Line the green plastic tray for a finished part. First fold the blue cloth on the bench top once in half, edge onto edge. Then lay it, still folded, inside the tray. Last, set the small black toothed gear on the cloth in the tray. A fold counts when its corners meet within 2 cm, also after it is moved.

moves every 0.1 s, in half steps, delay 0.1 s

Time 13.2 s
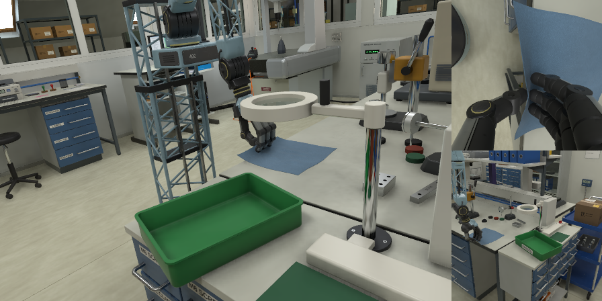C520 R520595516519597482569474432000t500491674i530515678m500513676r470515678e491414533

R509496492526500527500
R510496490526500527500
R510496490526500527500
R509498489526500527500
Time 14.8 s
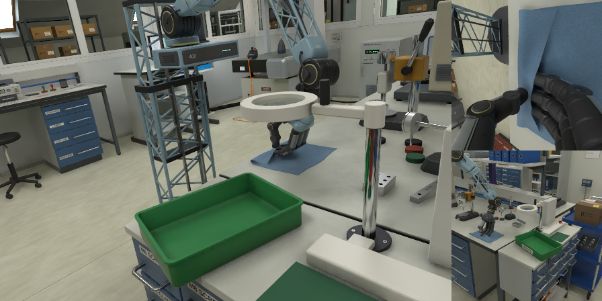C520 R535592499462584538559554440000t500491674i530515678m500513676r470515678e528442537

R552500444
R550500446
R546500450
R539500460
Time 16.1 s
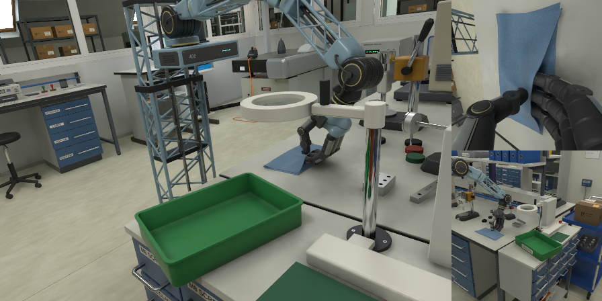C520 R554592480462584538559554441000t500491674i530515678m500513676r470515678e531465532

R501494499t500480502i500508500m500512502r500508500
R503494497i500510500m500512501r500510500
R509490492t500488500i500512500m500511500r500512500
R516482485t500490500i500512500m500510500r500512500
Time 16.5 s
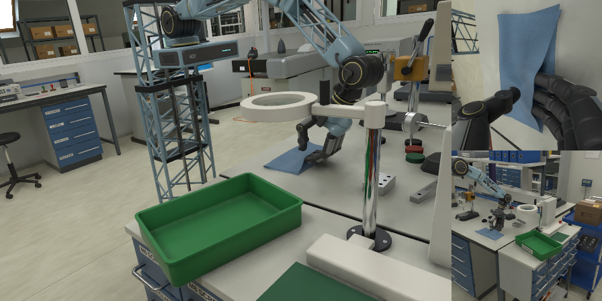C520 R554591480462584538559554441025t500475676i530521678m500523678r470521678e531464532

R517478483499502499500t500490500i500512500m500511500r500512500
R513474485496506496500t500489500i500512500m500512500r500512500
R504472493489512491500t500488500i500512500m500512500r500512500
R497472500483520486500t500487500i500512500m500512500r500512500
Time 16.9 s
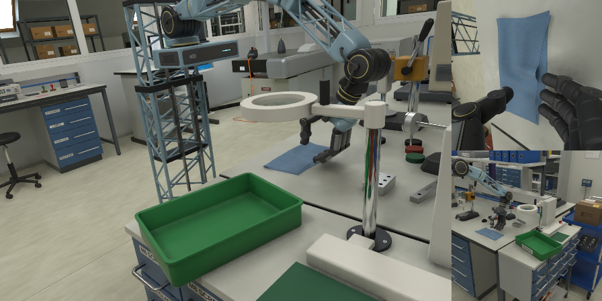C520 R558587477463585538559553439048t500464676i530535678m500535678r470535678e531465532

R494474508482524484500t500487500i500512500m500512500r500512500
R491478514482528487500
R494488514485532493500
R496494510486534497500
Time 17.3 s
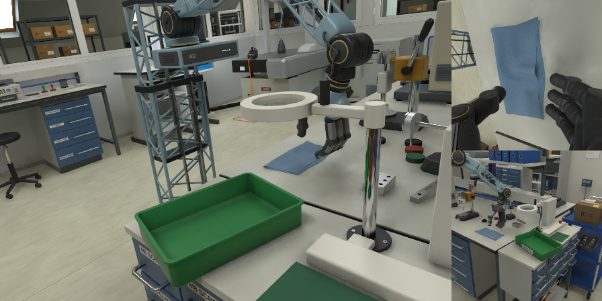C520 R557582478477592532552539424075t500450676i530548678m500548678r470548678e527447534

R496498510489534500500
R496498510490536501500
R496498513490536501500
R496500513489534500500
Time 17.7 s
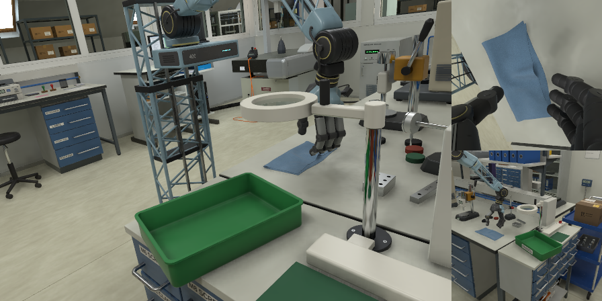C520 R556582480486595528531531410079t500448676i530550678m500550678r470550678e526438537

R495502515489534500500
R495502515490536501500
R495502515490536501500
R497502514490534501500
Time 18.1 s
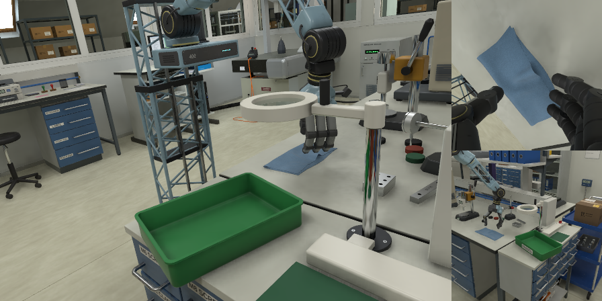C520 R555582483492597523506524403079t500448676i530550678m500550678r470550678e526433541

R494500514489534500500
R495502515489536500500
R495502515490536501500
R495502515490534501500
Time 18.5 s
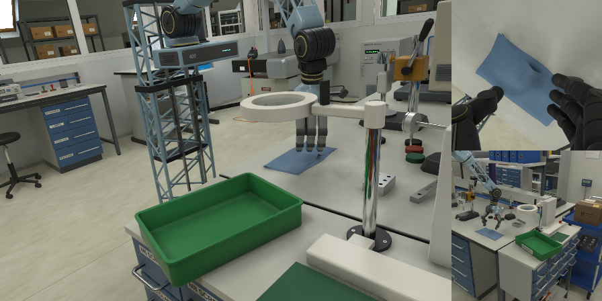C520 R555582486497599517481516403079t500448676i530550678m500550678r470550678e528427545

R497502517490534501500
R497502517490536501500
R495502515490536501500
R495502515489534500500
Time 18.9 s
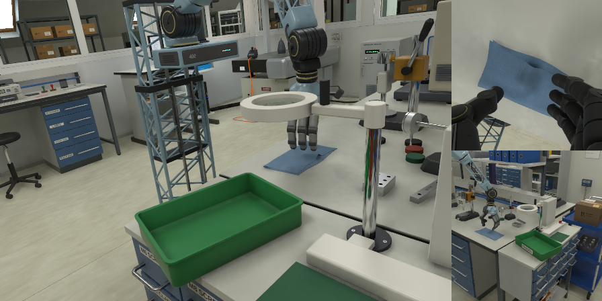C520 R554583489499599510456509411079t500448676i530550678m500550678r470550678e530424550

R495502515489532500500
R497502514490530501500
R498502510493524501500
R498502507496518501500
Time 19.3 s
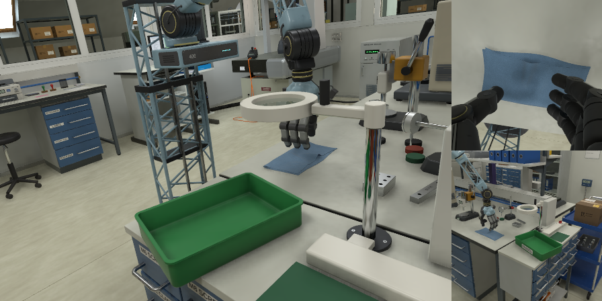C520 R553584492501600502436502423079t500448676i530550678m500550678r470550678e534421556

hold
hold
hold
R503518500500502500500
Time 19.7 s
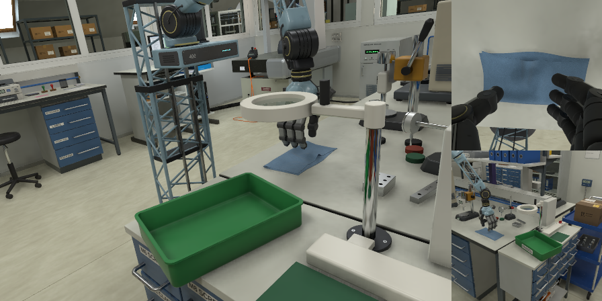C520 R553584493500600500430500429079t500448676i530550678m500550678r470550678e535420558

R503536500
R503546500
R501540499
R500534500
